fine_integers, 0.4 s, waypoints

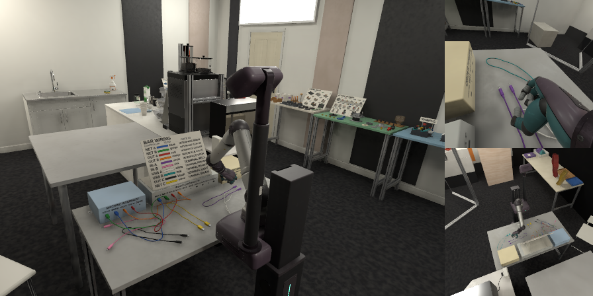R 572 -264 81, 36 -22 -91, -62 -79 -5, 8, tips 17 31 106, 18 64 108, 6 43 74, -10 40 66, -21 39 59. Base. Camera -656 796 901, 73 -59 -34, -62 -78 4
57202,-26449,8118,28109,-9846,6404,753,1735,3078,10639,1761,6352,10804,590,4310,7385,-1001,3999,6616,-2116,3950,5905,0,0,0

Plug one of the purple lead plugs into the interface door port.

59105,-33735,2726,23656,-15241,5895,741,1745,3086,10639,1731,6359,10776,579,4336,7423,-1007,3996,6625,-2087,3953,5909,0,8,0
